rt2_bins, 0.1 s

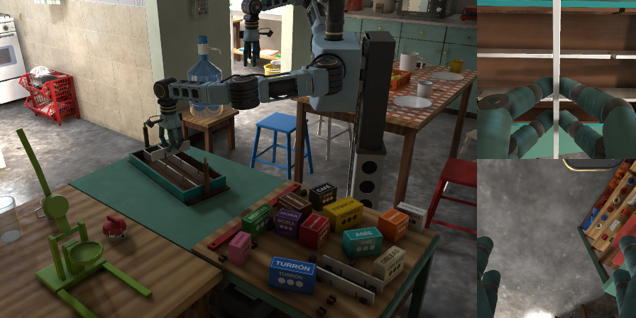R 385 -261 305, 0 0 -100, 0 100 0, 112, tips 19 -66 131, 19 66 131, -19 66 131, -19 -66 131. L 610 238 106, 0 0 -100, 75 -66 0, 0, tips 18 7 130, 19 -8 130, -19 -8 131, -19 7 131. Base. Camera 122 1623 779, 16 -88 -45, -99 -16 -2

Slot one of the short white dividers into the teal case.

0 128 128 128 128 128 128 0 128 128 128 128 128 128 128 128 128 128 128 128 128 128 125 131 129 127 255 128 128 128 128 128 128 128 128 128 128 128 128 128 128 128
